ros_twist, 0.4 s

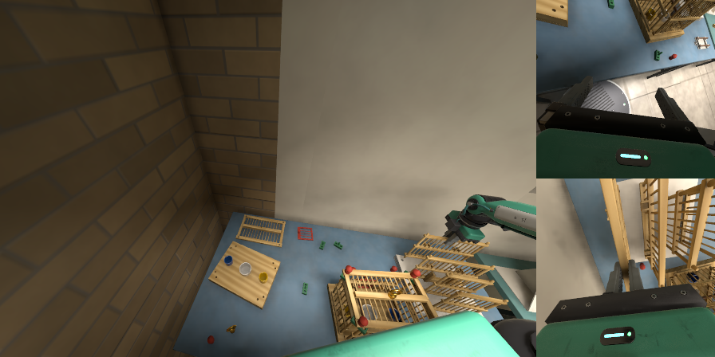R 395 -801 232, 0 -2 -100, -93 36 0, 11. L 114 14 168, 30 -66 -69, -70 -64 32, 110. Base. Head -10 40. Camera 135 -18 892, 75 -13 -65, -17 -98 0

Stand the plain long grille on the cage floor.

right_twist: {linear: {x: 0.079, y: 0.211, z: 0.038}, angular: {x: 0.00, y: 0.00, z: 0.39}}
right_gripper: {position: 0.000}
left_twist: {linear: {x: 0.000, y: 0.000, z: 0.000}, angular: {x: 0.00, y: 0.00, z: 0.00}}
left_gripper: {position: 0.110}
cmd_vel: {linear: {x: 0.000, y: 0.000}, angular: {z: 0.000}}
head: {pan: 0.00, tilt: 0.00}
